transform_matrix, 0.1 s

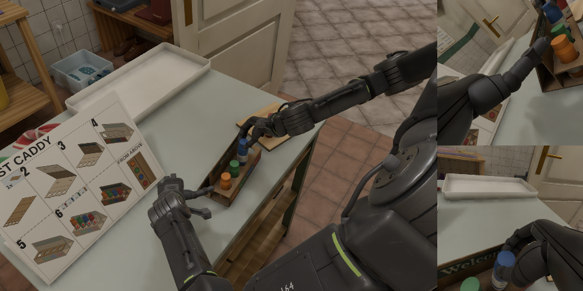R 480 -114 133, 30 38 -87, 76 -65 -3, 19, tips 13 23 104, 21 54 105, 5 55 104, -8 36 47, -18 35 42. L 525 125 80, 17 -18 -97, -67 70 -24, 38, tips 98 -39 41, 22 -87 105, 4 -93 105, -11 -94 101, -28 -77 91. Base. Camera 128 490 838, 41 -56 -72, -80 -60 1
right matrix: 0.576 0.762 0.296 0.480 0.659 -0.647 0.384 -0.114 0.484 -0.026 -0.875 0.133; gripper: 0.019; thumb: 0.013 0.023 0.104; index: 0.021 0.054 0.105; middle: 0.005 0.055 0.104; ring: -0.008 0.036 0.047; little: -0.018 0.035 0.042
left matrix: -0.725 -0.668 0.167 0.525 -0.689 0.703 -0.177 0.125 0.001 -0.243 -0.970 0.080; gripper: 0.038; thumb: 0.098 -0.039 0.041; index: 0.022 -0.087 0.105; middle: 0.004 -0.093 0.105; ring: -0.011 -0.094 0.101; little: -0.028 -0.077 0.091
base: 0.000 0.000 0.000

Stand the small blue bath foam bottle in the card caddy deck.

right matrix: 0.576 0.762 0.296 0.480 0.659 -0.647 0.384 -0.113 0.484 -0.026 -0.875 0.131; gripper: 0.004; thumb: 0.016 0.046 0.095; index: 0.018 0.041 0.101; middle: 0.005 0.046 0.101; little: -0.018 0.035 0.043
left matrix: -0.725 -0.668 0.167 0.525 -0.689 0.703 -0.176 0.125 0.001 -0.243 -0.970 0.080; ring: -0.010 -0.094 0.101; little: -0.028 -0.078 0.091
